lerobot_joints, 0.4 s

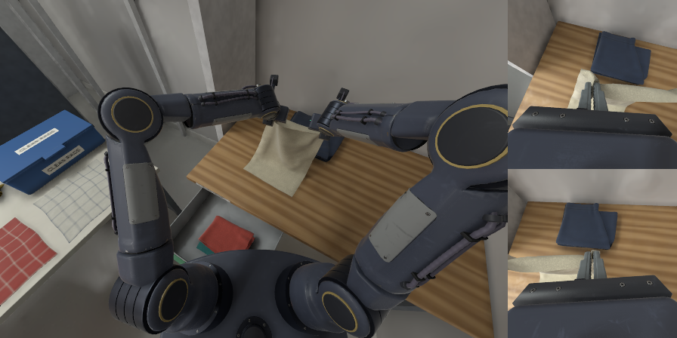R joints -31 22 -30 108 -64 25 74, 563 -257 1106, 63 -24 -74, -35 -94 0, 4. L joints -12 52 34 79 -78 45 54, 628 -80 1106, 62 -23 -75, -35 -94 0, 4. Torso joints 589. Base. Head 0 55. Camera 46 -1 1592, 57 0 -82, 0 -100 0
{"right_j1.pos": -30.9, "right_j2.pos": 22.5, "right_j3.pos": -29.8, "right_j4.pos": 107.9, "right_j5.pos": -64.3, "right_j6.pos": 25.2, "right_j7.pos": 73.6, "right_grip.pos": 4, "left_j1.pos": -11.5, "left_j2.pos": 51.7, "left_j3.pos": 34.0, "left_j4.pos": 79.0, "left_j5.pos": -77.9, "left_j6.pos": 44.6, "left_j7.pos": 54.4, "left_grip.pos": 4, "t1.pos": 589.1, "forward.pos": 0.0, "left.pos": 0.0, "turn_left.pos": 0.0, "pan.pos": 0.0, "tilt.pos": 55.0}

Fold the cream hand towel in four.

{"right_j1.pos": -20.5, "right_j2.pos": 31.4, "right_j3.pos": -25.1, "right_j4.pos": 100.6, "right_j5.pos": -56.9, "right_j6.pos": 20.7, "right_j7.pos": 65.7, "right_grip.pos": 6, "left_j1.pos": -12.7, "left_j2.pos": 61.6, "left_j3.pos": 32.3, "left_j4.pos": 68.0, "left_j5.pos": -76.4, "left_j6.pos": 44.9, "left_j7.pos": 48.8, "left_grip.pos": 0, "t1.pos": 589.1, "forward.pos": 0.0, "left.pos": 0.0, "turn_left.pos": 0.0, "pan.pos": 0.0, "tilt.pos": 55.0}
